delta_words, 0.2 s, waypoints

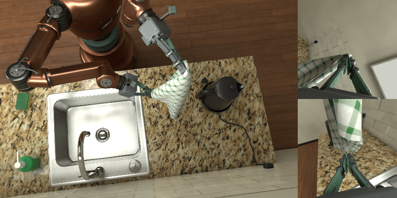R 31 1123 251, 81 57 -15, -10 -12 -99, 2. L 110 730 253, 57 6 -82, -48 -78 -39, 2. Camera 2238, 0 98 20, 100 0 0

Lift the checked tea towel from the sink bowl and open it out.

R left 53 up 45 away 23 tipnear 11 ccw 6 tipright 1 close 1 L right 18 down 3 away 20 tipnear 2 cw 8 tipleft 5 close 2
